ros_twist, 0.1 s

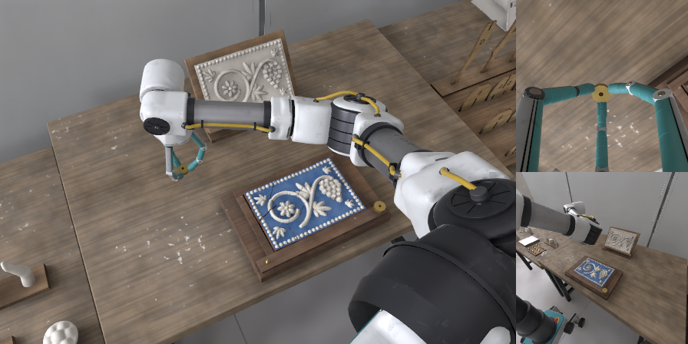R 613 -176 93, 1 0 -100, -100 -5 -1, 21, tips 0 -18 199, 14 8 199, -14 8 199. Base. Camera 51 97 997, 40 -37 -84, -68 -73 0

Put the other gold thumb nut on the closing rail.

twist: {linear: {x: -0.203, y: 0.004, z: 0.025}, angular: {x: -0.05, y: 0.04, z: 0.11}}
gripper: {position: 0.006}
thumb: {thumb_x: 0.000, thumb_y: 0.000, thumb_z: 0.000}
index: {index_x: 0.000, index_y: 0.000, index_z: 0.000}
middle: {middle_x: 0.000, middle_y: 0.000, middle_z: 0.000}
cmd_vel: {linear: {x: 0.000, y: 0.000}, angular: {z: 0.00}}
